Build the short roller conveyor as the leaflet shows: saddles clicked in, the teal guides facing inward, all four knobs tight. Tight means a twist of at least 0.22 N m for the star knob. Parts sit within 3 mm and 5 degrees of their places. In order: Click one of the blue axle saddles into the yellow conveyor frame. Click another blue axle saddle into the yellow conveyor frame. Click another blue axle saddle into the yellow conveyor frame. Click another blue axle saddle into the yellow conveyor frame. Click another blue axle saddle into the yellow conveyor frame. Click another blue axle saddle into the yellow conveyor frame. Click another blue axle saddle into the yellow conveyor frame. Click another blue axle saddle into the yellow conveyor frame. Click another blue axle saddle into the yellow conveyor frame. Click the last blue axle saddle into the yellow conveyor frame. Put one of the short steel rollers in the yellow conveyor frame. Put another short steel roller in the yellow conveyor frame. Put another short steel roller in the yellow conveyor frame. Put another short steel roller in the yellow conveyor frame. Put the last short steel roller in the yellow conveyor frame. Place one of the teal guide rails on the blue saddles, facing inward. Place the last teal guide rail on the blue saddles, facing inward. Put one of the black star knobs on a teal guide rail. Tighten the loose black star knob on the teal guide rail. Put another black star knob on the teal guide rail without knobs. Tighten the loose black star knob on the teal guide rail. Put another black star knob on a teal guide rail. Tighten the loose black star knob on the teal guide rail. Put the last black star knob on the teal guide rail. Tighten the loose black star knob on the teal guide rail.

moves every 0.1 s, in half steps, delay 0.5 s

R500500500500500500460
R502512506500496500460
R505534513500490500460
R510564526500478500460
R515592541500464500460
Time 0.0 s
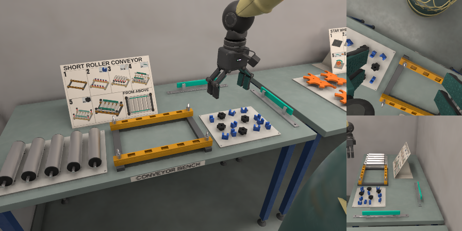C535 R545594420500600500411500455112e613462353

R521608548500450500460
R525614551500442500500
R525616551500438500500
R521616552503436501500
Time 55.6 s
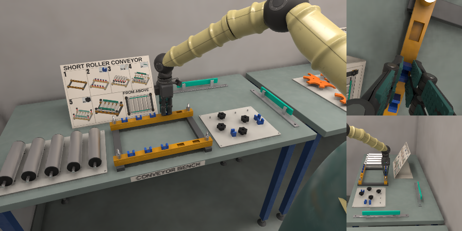C535 R490650480500600500526500404015e578533423

R500502500500500500515
R500502500500500500512
hold
R500498500
R502494499
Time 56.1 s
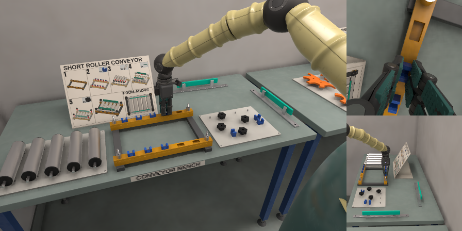C535 R490650480500600501526501404015e578533423

R502474499
R509452495500496500495
R546448479500480500500
R586460462499462498500
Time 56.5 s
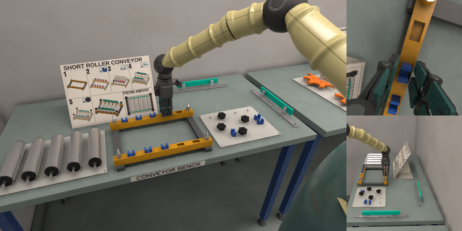C535 R490651480500600501526501404027e578533423

R613478455500446500500e618448504
R623492451498436501500
R623502451497428499500
R617502453499424498500
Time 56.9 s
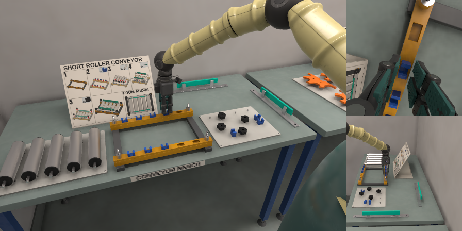C535 R492644479500600501529501404022e583526422

R615500452499424498500
R616498451499424498500e633498497
R623502451497426499500e638508493
R623510453497430499500e636512487
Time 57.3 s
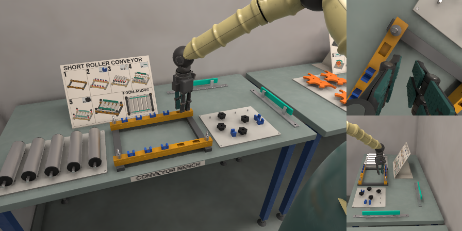C535 R516640470499600501566501425022e610517423

R610526456499442498500e613520489
R588542462499454498500e583526495
R553550476499472496500e542526504
R524546489
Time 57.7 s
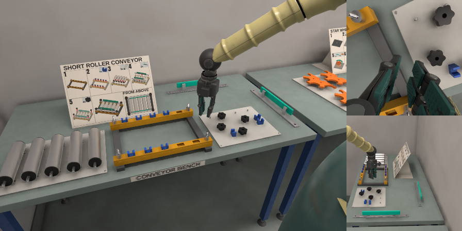C535 R541640460499600501596501472022e638515422

R505528496499498498500
hold
hold
hold
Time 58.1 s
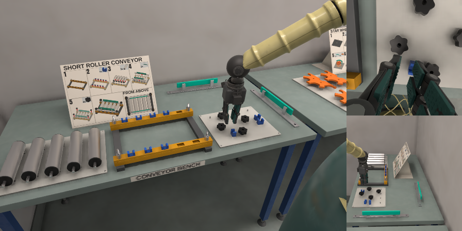C535 R563647452499600501599501512022e657520421

R501508502500502500500
R501516502500504500500
R502518499
R502516499
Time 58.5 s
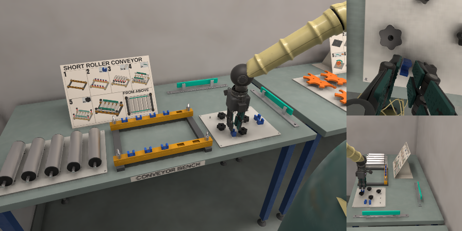C535 R565652451500600501599500514022e656521422

R502516499
R500516500
R499514498
R499510498500500500478
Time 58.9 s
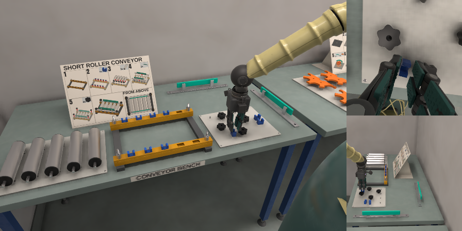C535 R565654451500600500599500512022e655522423

hold
hold
hold
R500496500
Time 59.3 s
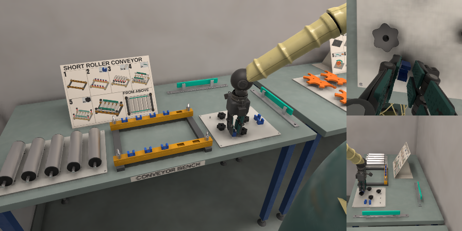C535 R565657451500600500599500512022e654523424

R498476501500502500500
R496450501500506500500
R485420495500520500500e512464474
R469404484500538500500e497448469
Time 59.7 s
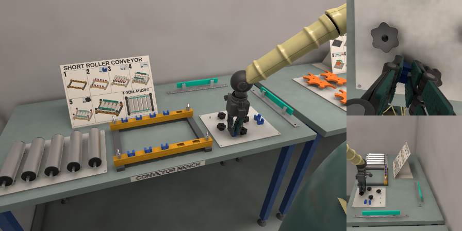C535 R565658451500600500599500512015e654524424

R438410469499554498500
R408430459497564499500
R394458455499570498500
R393480456500572500500e380452480
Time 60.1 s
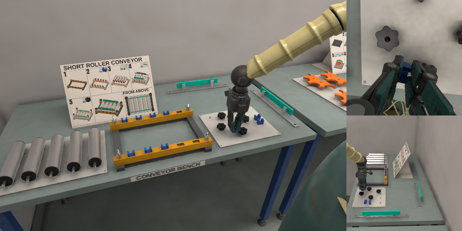C535 R564648451499600500600501505015e656519421

R394494455501574502500e377462478
R392500454499574503500
R387508452501570502500
R387518452500566500500
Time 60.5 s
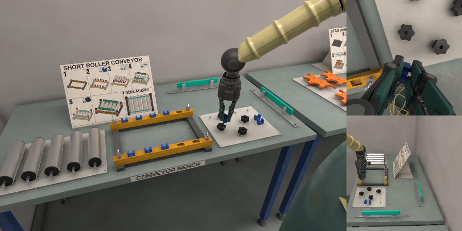C535 R547633443501600500592499460015e639504414

R401538457501556502500
R422554467501544502500
R457556481499526503500
R485546493e470524511
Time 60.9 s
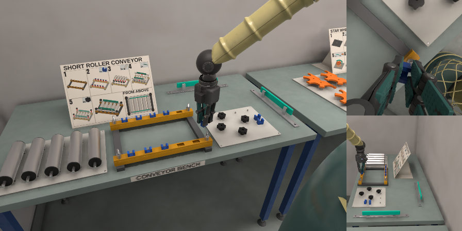C535 R524633433500600500557500418015e611497408

R500524500501502502500e493514511
R503508501e499506504
hold
hold
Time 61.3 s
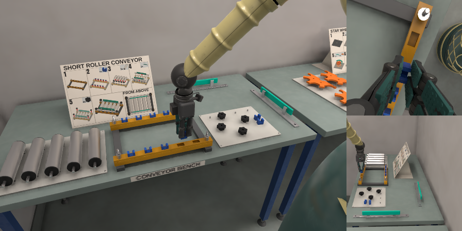C535 R507643425501600500527500404015e587498402

R497502499
R495506498
R495512498
R497516499
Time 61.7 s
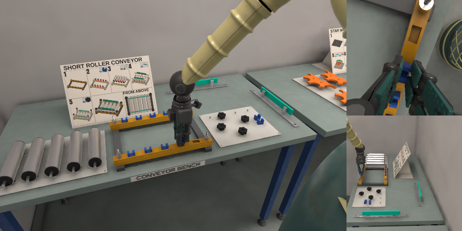C535 R507646425500600500527500404015e586500404

R500520500
R500524500
hold
hold
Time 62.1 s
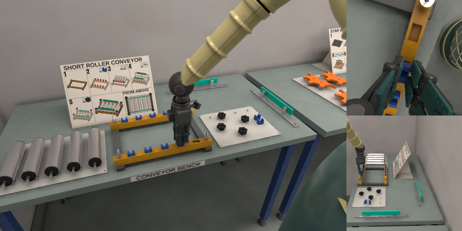C535 R506648424500600500527500404015e584501404

R500504500
R500502500500498500514
R500502500500498500512
hold
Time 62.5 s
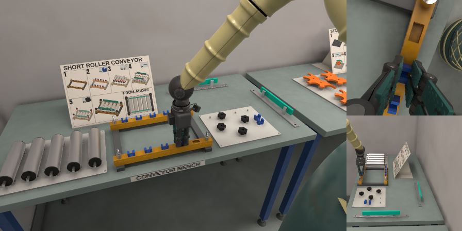C535 R506650425500600500527500404015e583503405

hold
R500494500
R503474501500504500500
R513454506500510500514
R544444522500522500500
